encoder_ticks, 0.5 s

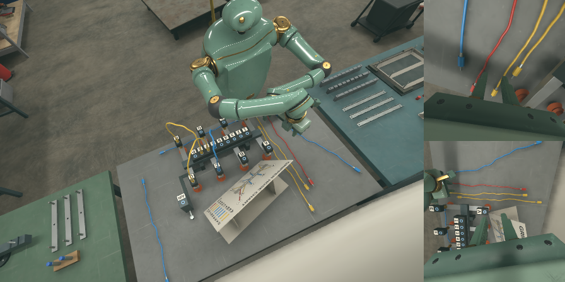R joints 109 20 -78 64 149 -132 -1, 560 -114 342, -2 15 -99, 99 12 0, 30. L joints 78 14 -93 114 111 -109 137, 314 0 63, -9 -1 -100, 5 -100 0, 30. Torso joints 346. Base. Camera 816 -539 1087, -47 16 -87, 52 84 -13
3287,2270,1166,2773,3742,546,2042,30,2937,2210,992,3341,3306,812,3612,30,346,0,0,2048

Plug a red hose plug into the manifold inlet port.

3252,2221,1159,2747,3672,525,1969,30,2954,2217,1019,3194,3594,767,3403,30,346,0,0,2048
